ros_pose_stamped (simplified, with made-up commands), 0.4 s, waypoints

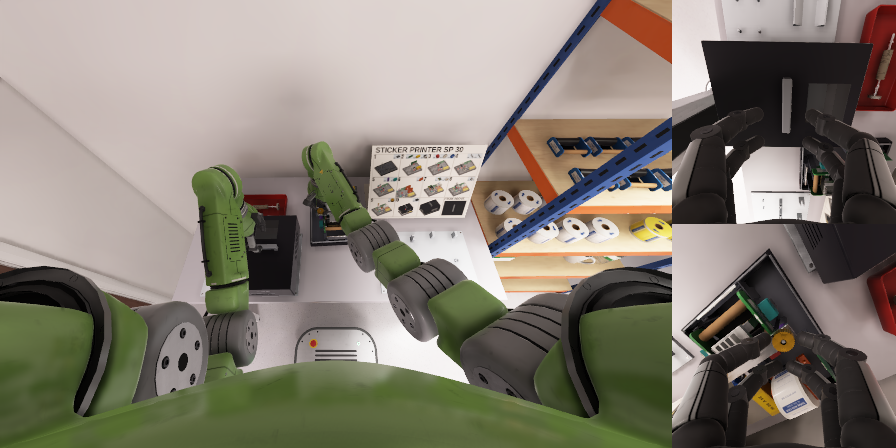R 584 52 113, 0 0 -100, 52 85 -1, 27, tips 18 -21 146, 18 22 147, -18 9 146, -18 -10 146. L 409 253 202, 0 0 -100, 100 0 0, 46, tips 18 31 147, 18 -31 147, -18 -31 146, -18 31 147. Base. Head 0 60. Camera 100 2 827, 50 0 -87, 0 -100 0
right_pose: {position: {x: 0.5838, y: 0.0525, z: 0.1128}, orientation: {x: -0.270, y: -0.963, z: 0.003, w: 0.001}}
right_gripper: {position: 0.0272}
right_thumb: {thumb_x: 0.0184, thumb_y: -0.0214, thumb_z: 0.1464}
right_index: {index_x: 0.0184, index_y: 0.0218, index_z: 0.1469}
right_middle: {middle_x: -0.0184, middle_y: 0.0095, middle_z: 0.1458}
right_ring: {ring_x: -0.0184, ring_y: -0.0098, ring_z: 0.1457}
left_pose: {position: {x: 0.4086, y: 0.2531, z: 0.2019}, orientation: {x: 0.706, y: 0.709, z: 0.001, w: 0.001}}
left_gripper: {position: 0.0460}
left_thumb: {thumb_x: 0.0185, thumb_y: 0.0310, thumb_z: 0.1466}
left_index: {index_x: 0.0184, index_y: -0.0311, index_z: 0.1466}
left_middle: {middle_x: -0.0184, middle_y: -0.0313, middle_z: 0.1464}
left_ring: {ring_x: -0.0184, ring_y: 0.0312, ring_z: 0.1466}
base: {forward: 0.0000, left: 0.0000, turn_left: 0.000}
head: {pan: 0.002, tilt: 1.048}

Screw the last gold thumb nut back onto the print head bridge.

right_pose: {position: {x: 0.5871, y: 0.0608, z: 0.1130}, orientation: {x: -0.039, y: -0.999, z: 0.002, w: 0.001}}
right_gripper: {position: 0.0320}
right_thumb: {thumb_x: 0.0184, thumb_y: -0.0246, thumb_z: 0.1464}
right_index: {index_x: 0.0184, index_y: 0.0246, index_z: 0.1464}
right_middle: {middle_x: -0.0184, middle_y: 0.0236, middle_z: 0.1466}
right_ring: {ring_x: -0.0184, ring_y: -0.0229, ring_z: 0.1465}
left_pose: {position: {x: 0.4087, y: 0.2528, z: 0.2019}, orientation: {x: 0.706, y: 0.709, z: 0.001, w: 0.001}}
left_gripper: {position: 0.0463}
left_thumb: {thumb_x: 0.0185, thumb_y: 0.0303, thumb_z: 0.1465}
left_index: {index_x: 0.0184, index_y: -0.0306, index_z: 0.1460}
left_middle: {middle_x: -0.0184, middle_y: -0.0316, middle_z: 0.1464}
left_ring: {ring_x: -0.0184, ring_y: 0.0316, ring_z: 0.1465}
base: {forward: -0.0001, left: 0.0001, turn_left: 0.000}
